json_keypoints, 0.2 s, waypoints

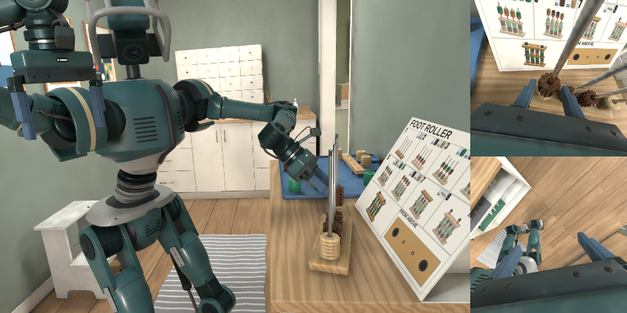R 259 -326 345, 0 0 -100, 0 -100 0, 110. L 546 171 105, 71 17 -68, 23 -97 0, 49. Base. Camera 807 -593 408, -57 78 -25, 81 58 -7
{"right": {"points": [259.3, -325.9, 465.4, 259.3, -260.9, 345.4, 259.3, -390.9, 345.4]}, "left": {"points": [460.4, 150.8, 187.2, 553.6, 137.6, 105.1, 537.4, 205.0, 105.1]}, "base": [0.0, 0.0, 0.000]}

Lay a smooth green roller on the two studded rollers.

{"right": {"points": [259.1, -326.0, 465.5, 259.2, -260.9, 345.5, 259.2, -390.9, 345.5]}, "left": {"points": [437.3, 144.1, 198.4, 530.5, 131.2, 116.2, 514.2, 198.6, 116.4]}, "base": [0.0, -0.1, 0.000]}
